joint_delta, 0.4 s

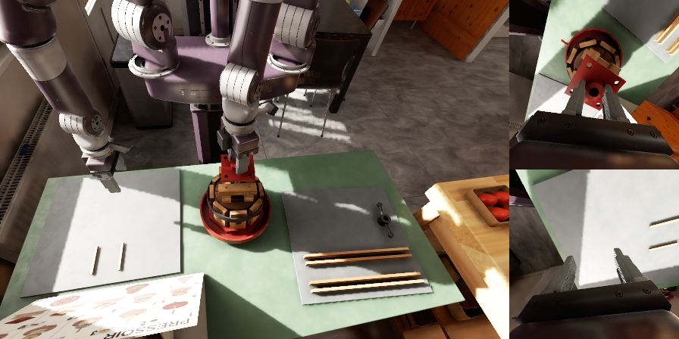R joints 40 15 68 97 -20 0 76, 245 -341 129, 0 0 -100, 100 -9 0, 70. L joints -34 18 27 108 -1 26 -38, 345 -1 276, 1 0 -100, 96 29 1, 33. Torso joints 883. Base. Camera 724 -72 760, -58 18 -80, 18 98 9

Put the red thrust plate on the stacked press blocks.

R500501499500500500500500 L501518510493501478499490 B500500500
